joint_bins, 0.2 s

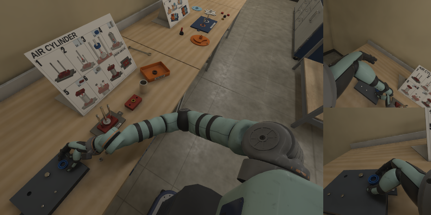R joints 50 27 -48 93 34 -46 111, 577 47 31, 12 82 -56, 99 -15 -1, 26, tips 13 12 105, 12 66 106, 5 36 62. L joints 75 73 -26 134 -151 105 -66, 481 154 353, 52 -74 -43, -70 -66 28, 81, tips 13 10 103, 18 -89 104, 3 -89 105. Torso joints 230. Base. Camera 255 17 596, 24 -54 -81, -85 -52 10

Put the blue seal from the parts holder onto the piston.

128 128 128 127 128 129 128 77 128 130 128 128 126 128 128 128 128 128 128 128 128 128 128 128 255 128 128 128 128 128 128 128 128 128 128 128 128 128
